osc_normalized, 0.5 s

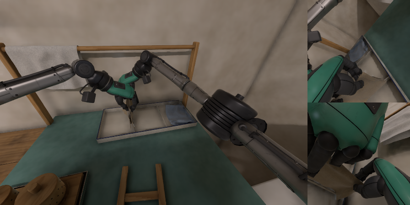R 658 74 142, 29 5 -96, -3 100 5, 0, tips 14 39 125, 25 52 126, 7 55 126, -10 43 56, -22 42 51. L 541 58 142, 25 0 -97, -16 99 -4, 1, tips 15 -43 124, 23 -58 125, 6 -59 126, -10 -43 56, -22 -42 51. Base. Head -6 26. Camera 149 -9 424, 83 -9 -55, -10 -100 1

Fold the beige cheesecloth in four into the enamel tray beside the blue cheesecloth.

[-0.032, 0.134, -0.048, -0.014, 0.006, -0.013, 1.00, 0.000, 0.000, 0.000, 0.000, 0.000, 0.000, 0.000, 0.000, 0.000, 0.000, 0.000, 0.000, 0.000, 0.000, 0.000, -0.028, 0.132, -0.052, 0.000, 0.007, -0.007, 1.00, 0.000, 0.000, 0.000, 0.000, 0.000, 0.000, 0.000, 0.000, 0.000, 0.000, 0.000, 0.000, 0.000, 0.000, 0.000, 0.000, 0.000, 0.000, 0.000, 0.000]
